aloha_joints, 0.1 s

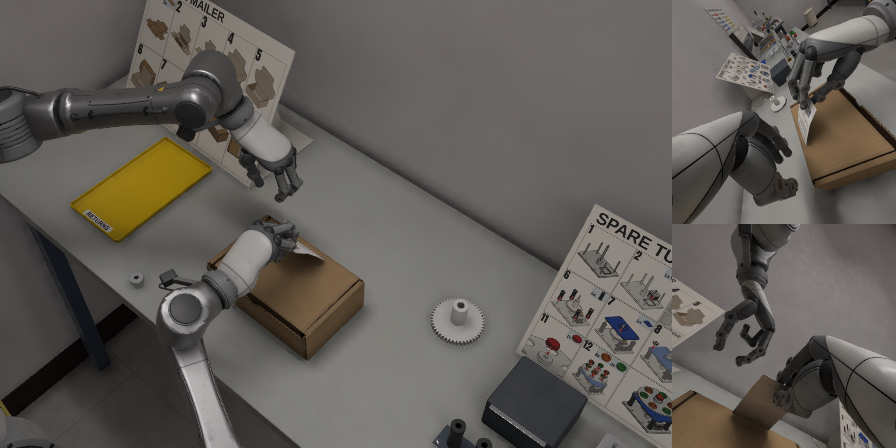R joints 24 12 -51 106 -54 -68 73, 638 -14 161, 79 0 -62, 61 -7 79, 0, tips 17 42 134, 25 57 136, 6 58 135, -11 47 60. L joints 65 41 -51 92 83 -69 -24, 711 88 166, 9 8 -99, -20 98 6, 30, tips 15 -27 134, 25 -74 135, 6 -73 135, -11 -43 71. Torso joints 762. Base. Camera 61 -630 1202, 49 42 -76, 65 -76 0
[1.139, 0.724, -0.895, 1.600, 1.453, -1.199, -0.415, 0.29, 0.015, -0.027, 0.134, 0.025, -0.074, 0.135, 0.006, -0.073, 0.135, -0.011, -0.043, 0.071, 0.422, 0.211, -0.890, 1.848, -0.936, -1.192, 1.269, 0.00, 0.017, 0.042, 0.134, 0.025, 0.057, 0.136, 0.006, 0.058, 0.135, -0.011, 0.047, 0.060, 0.762, 0.000, 0.000, 0.000]

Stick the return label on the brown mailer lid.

[1.139, 0.724, -0.895, 1.601, 1.453, -1.199, -0.415, 0.29, 0.015, -0.027, 0.134, 0.026, -0.073, 0.135, 0.006, -0.073, 0.135, -0.011, -0.044, 0.071, 0.391, 0.216, -0.905, 1.844, -0.970, -1.180, 1.296, 0.00, 0.017, 0.043, 0.133, 0.025, 0.056, 0.136, 0.006, 0.058, 0.135, -0.011, 0.047, 0.060, 0.762, 0.000, 0.000, 0.000]
